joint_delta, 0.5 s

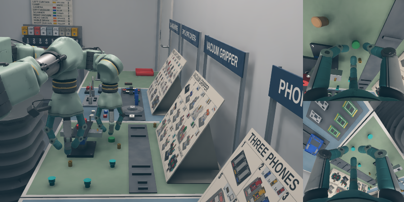R joints 103 59 -88 133 -115 116 113, 354 -254 149, 0 1 -100, -23 97 1, 29, tips 0 -23 146, 20 11 146, -19 12 147. L joints 83 31 -83 111 -134 117 80, 449 113 52, 0 0 -100, 77 64 0, 36, tips 0 35 146, 19 -11 146, -19 -11 146. Torso joints 330. Base. Camera 504 -1087 523, 8 96 -28, 100 -7 4

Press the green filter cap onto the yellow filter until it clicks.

R500500500500500500500501t500501500i500500500m501500500 L469504492500479471505499t500500499i500500500m500500500 B500500500
